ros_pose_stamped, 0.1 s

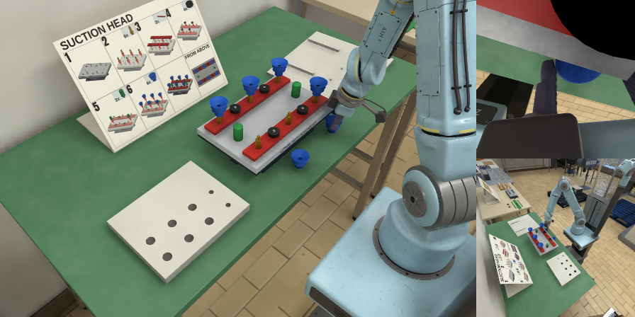R 378 -178 45, 18 11 -98, 49 -87 -1, 54. Base. Camera 31 583 769, 46 -50 -73, -74 -67 0
pose: {position: {x: 0.3779, y: -0.1781, z: 0.0447}, orientation: {x: -0.962, y: -0.250, z: -0.102, w: 0.030}}
gripper: {position: 0.0535}
base: {forward: 0.0000, left: 0.0000, turn_left: 0.000}

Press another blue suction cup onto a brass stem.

pose: {position: {x: 0.3784, y: -0.1779, z: 0.0440}, orientation: {x: -0.962, y: -0.250, z: -0.102, w: 0.029}}
base: {forward: 0.0000, left: -0.0001, turn_left: 0.000}
